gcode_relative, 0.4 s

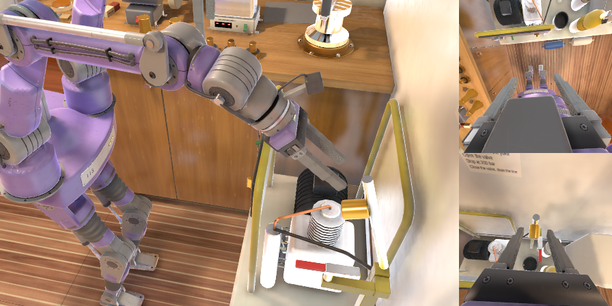R 706 -311 1189, 76 0 -65, 0 -100 0, 50. L 412 -29 1287, 0 0 -100, 0 -100 0, 80. Camera 622 -803 1677, -14 71 -69, 98 20 0

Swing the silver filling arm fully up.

T1 G91 G1 X-46.7 Y0.6 Z12.0
T2 G91 G1 X-0.1 Y0.0 Z0.0
